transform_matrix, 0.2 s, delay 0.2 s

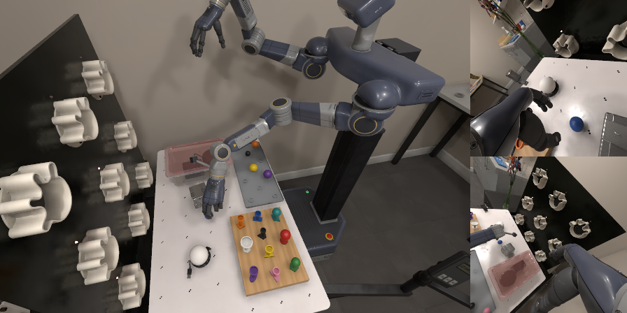R 552 -152 571, 0 0 -100, 85 52 0, 96, tips 15 -12 123, 21 106 124, 4 106 125, -13 107 122, -28 104 102. L 635 242 106, 0 0 -100, -42 -91 0, 50, tips 15 -14 124, 24 -79 125, 7 -79 125, -10 -41 66, -22 -39 60. Base. Camera 605 750 881, -10 -70 -70, -99 17 -3
right matrix: -0.522 0.853 -0.002 0.552 0.853 0.522 0.003 -0.152 0.004 0.000 -1.000 0.571; gripper: 0.096; thumb: 0.015 -0.012 0.123; index: 0.021 0.106 0.124; middle: 0.004 0.106 0.125; ring: -0.013 0.107 0.122; little: -0.028 0.104 0.102
left matrix: 0.907 -0.422 -0.004 0.635 -0.422 -0.907 0.004 0.242 -0.005 -0.002 -1.000 0.106; gripper: 0.050; thumb: 0.015 -0.014 0.124; index: 0.024 -0.079 0.125; middle: 0.007 -0.079 0.125; ring: -0.010 -0.041 0.066; little: -0.022 -0.039 0.060
base: 0.000 0.000 0.000

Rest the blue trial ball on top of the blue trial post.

right matrix: -0.522 0.853 -0.003 0.552 0.853 0.522 0.003 -0.151 0.004 -0.001 -1.000 0.571
left matrix: 0.906 -0.423 0.000 0.657 -0.423 -0.906 -0.002 0.220 0.001 0.002 -1.000 0.070; thumb: 0.016 -0.014 0.124; little: -0.021 -0.039 0.060
